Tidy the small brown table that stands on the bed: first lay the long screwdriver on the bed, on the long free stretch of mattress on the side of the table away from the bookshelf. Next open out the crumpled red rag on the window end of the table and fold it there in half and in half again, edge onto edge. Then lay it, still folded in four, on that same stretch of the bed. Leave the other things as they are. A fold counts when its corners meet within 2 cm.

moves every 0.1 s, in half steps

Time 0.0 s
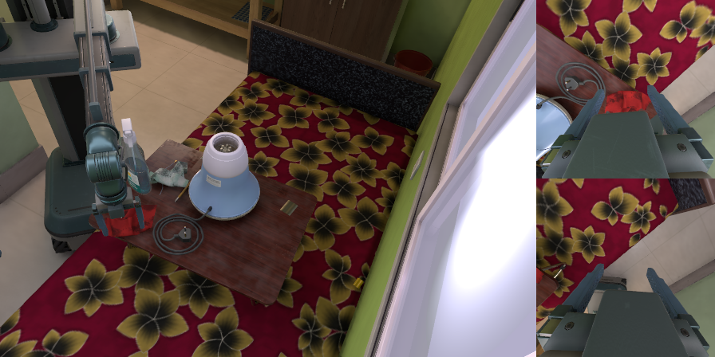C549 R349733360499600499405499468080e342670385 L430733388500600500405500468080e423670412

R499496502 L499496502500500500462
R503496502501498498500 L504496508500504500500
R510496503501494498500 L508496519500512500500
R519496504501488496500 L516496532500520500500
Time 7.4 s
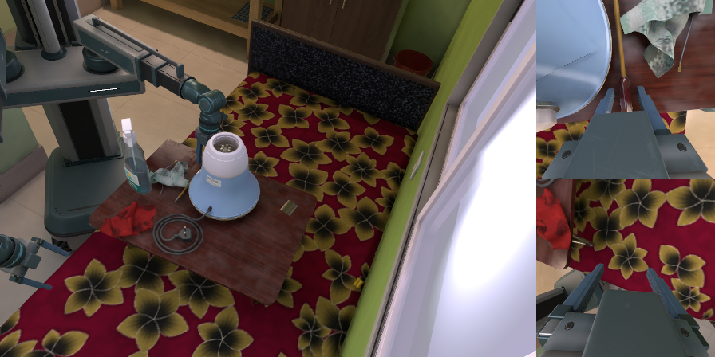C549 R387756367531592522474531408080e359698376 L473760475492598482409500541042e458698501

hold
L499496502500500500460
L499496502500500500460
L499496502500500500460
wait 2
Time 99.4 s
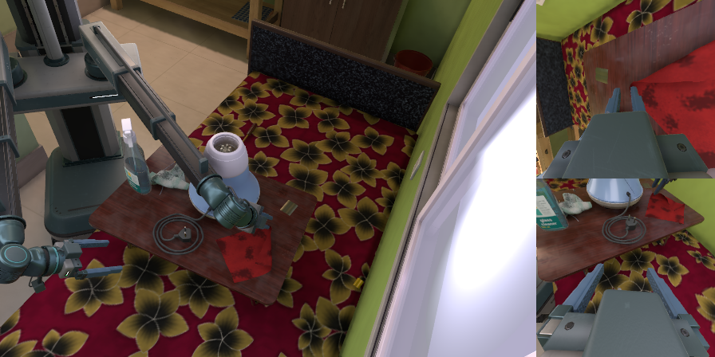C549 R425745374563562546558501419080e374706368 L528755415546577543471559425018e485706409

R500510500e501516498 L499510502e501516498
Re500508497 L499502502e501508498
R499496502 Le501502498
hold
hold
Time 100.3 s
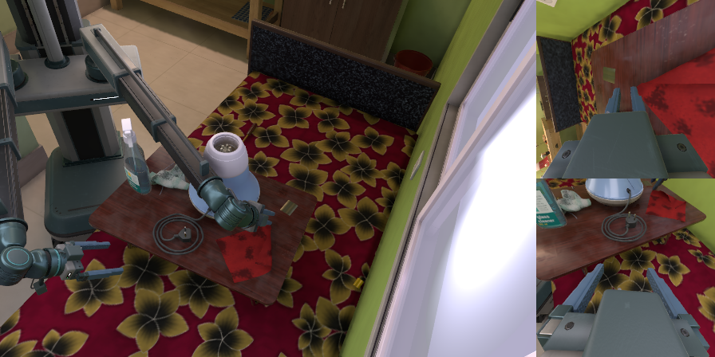C549 R425747374563562546558501419080e375708368 L530753420549571550474567430018e486708409

L504480515509500494500
hold
hold
L499494502
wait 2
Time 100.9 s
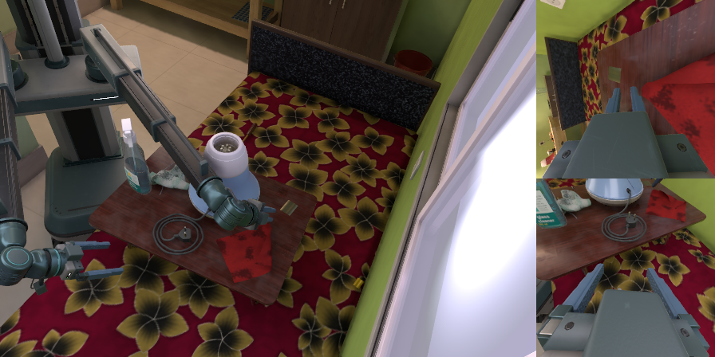C549 R425747374563562546558501419080e375708368 L531752421550569552475569432018e485708409

R497490500 L499490502
R497476500e498482499 L499478502e502482497
R499460502e498466499 L499460502e502466497
R499448502e498458499 L499448502e501458496
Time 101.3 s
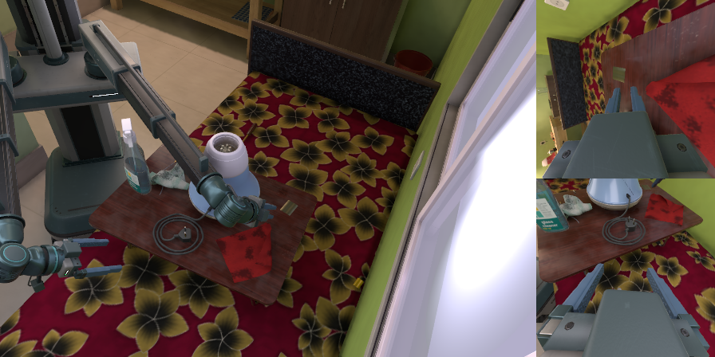C549 R425742374563562546558501419080e374704368 L531747421550569552475569432018e485704409

R499446502e498456499 L499446502e501456496
R499452502e500456500 L497452500e502456497
R499466502e500470500 L497466500e502470497
hold
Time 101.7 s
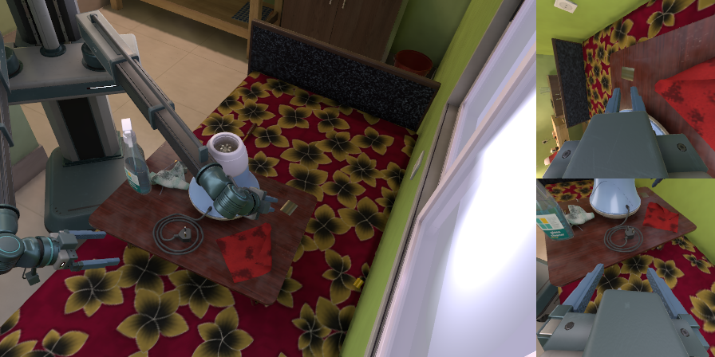C549 R425734374563562546558500419080e375695368 L531739421550569552475569432018e485695409

L500494500
hold
L499494502
hold
L498496499497500500500
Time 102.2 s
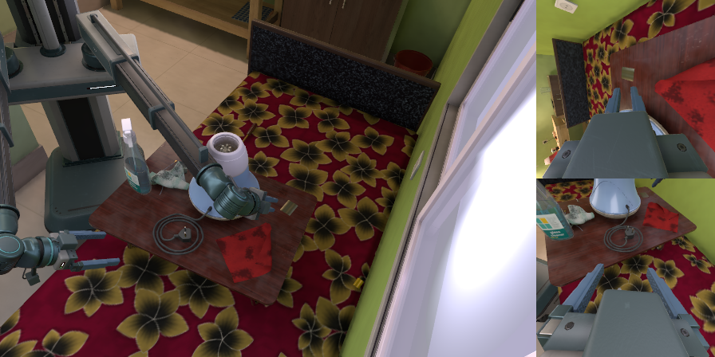C549 R425735374563562546558501419080e375695368 L531739421550569552475569432018e485695409

L496504492492500501500
L493512482485502504500
L490520470478504503500
L487524460472506504500
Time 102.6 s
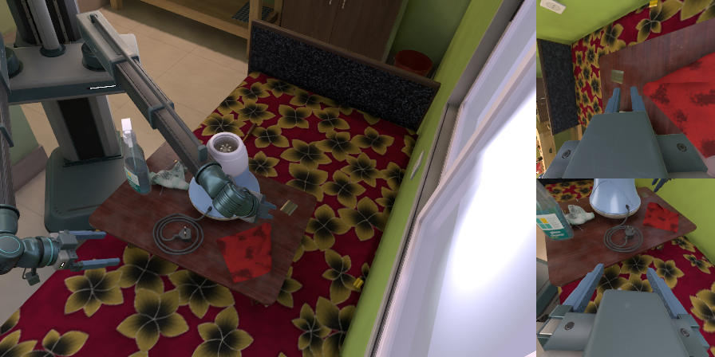C549 R425735374563562546558501419080e375695368 L530743415550576541473559424018e484695410

L488524456471506505500
L488522456469506504500
L487518455469506504500
L485512454469508504500
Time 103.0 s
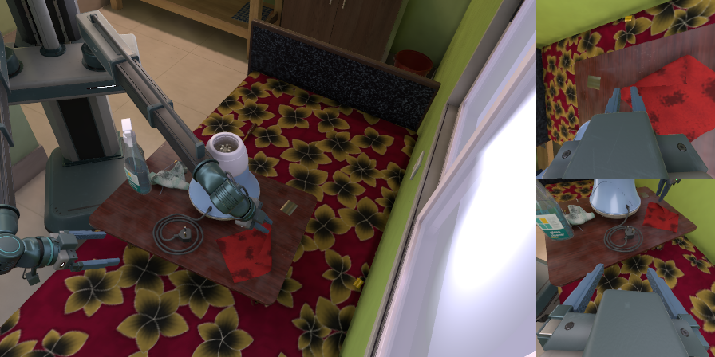C549 R425735374563562546558501419080e375695368 L527749405549585521467540414018e483695413

L486508452468508503500
R499494502 L488504453469506501500
L488502453470506503500
L487498450470506503500
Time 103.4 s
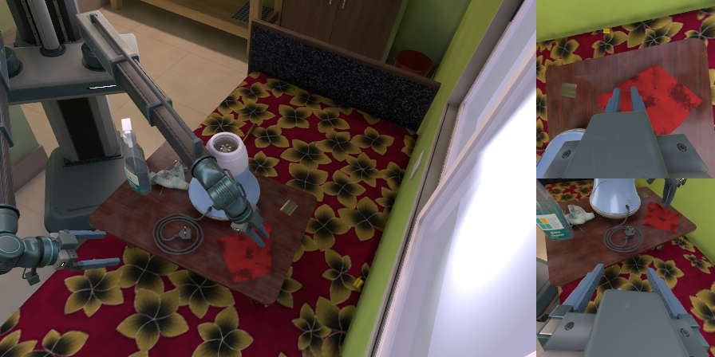C549 R425734374563562546558501419080e375695368 L525750394548588499463519409018e481695416

L486492452469506501500
L487488455470506500500
L488488466477506500500
L493490477484504501500
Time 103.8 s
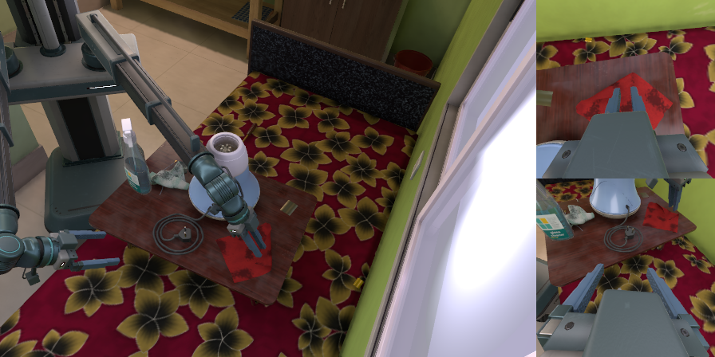C549 R425734374563562546558501419080e375695368 L522749386547586481459502409018e479695418

L496492489
hold
L497494500498500499500
L499494502
